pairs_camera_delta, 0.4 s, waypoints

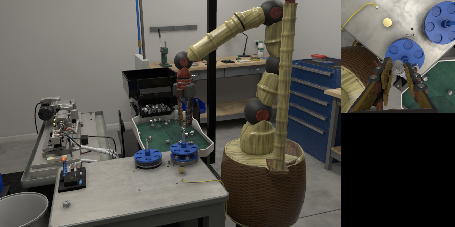R 66 37 1442, 4 95 32, -86 -13 50, 26. Base. Camera 690, -4 -95 -31

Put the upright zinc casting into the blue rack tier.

position x=+13 y=+72 z=+2 rotation rx=-1.0 ry=-3.7 rz=-1.5 grip=-25 | base forward=+0 left=+0 turn_left=+0.0
